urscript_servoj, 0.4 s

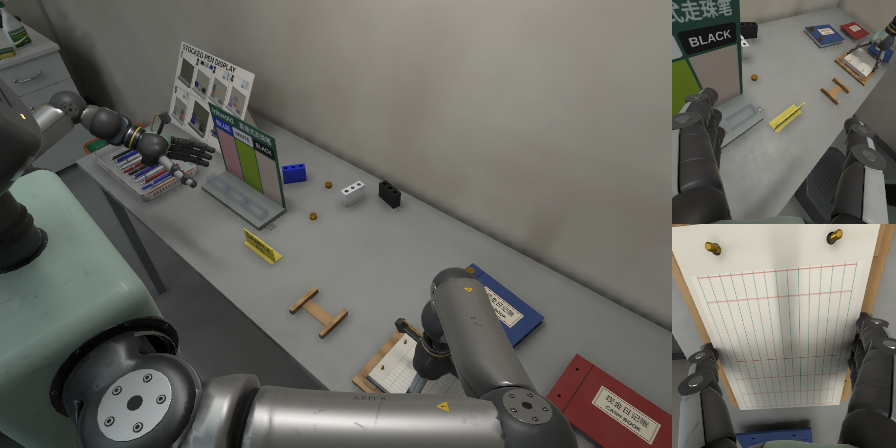R joints 91 51 -115 102 -66 -4 136, 495 -300 33, 1 1 -100, 100 7 1, 126, tips 0 -79 143, 23 77 145, 0 77 145, -23 77 145. L joints -40 59 55 117 -67 25 153, 431 401 240, 55 -66 -52, -67 -71 20, 126, tips 0 76 145, 23 -74 147, 0 -74 147, -23 -74 147. Torso joints 731. Base. Camera 102 -483 900, 47 53 -71, 73 -69 -4
servoj([1.5940, 0.8918, -2.0014, 1.7814, -1.1535, -0.0731, 2.3758]) # right
rq_move(0) # right
set_thumb([0.000, -0.079, 0.143]) # right
set_index([0.023, 0.077, 0.145]) # right
set_middle([0.000, 0.077, 0.145]) # right
set_ring([-0.023, 0.077, 0.145]) # right
servoj([-0.6989, 1.0244, 0.9640, 2.0357, -1.1748, 0.4440, 2.6680]) # left
rq_move(0) # left
set_thumb([0.000, 0.076, 0.145]) # left
set_index([0.023, -0.074, 0.147]) # left
set_middle([0.000, -0.074, 0.147]) # left
set_ring([-0.023, -0.074, 0.147]) # left
set_torso([0.731])
set_base([0.000, 0.000, 0.0000])

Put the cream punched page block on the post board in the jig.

servoj([1.5941, 0.8916, -1.9989, 1.7814, -1.1555, -0.0729, 2.3771]) # right
set_thumb([0.000, -0.081, 0.141]) # right
set_index([0.023, 0.079, 0.144]) # right
set_middle([0.000, 0.079, 0.144]) # right
set_ring([-0.023, 0.079, 0.144]) # right
set_base([0.000, 0.000, 0.0001])
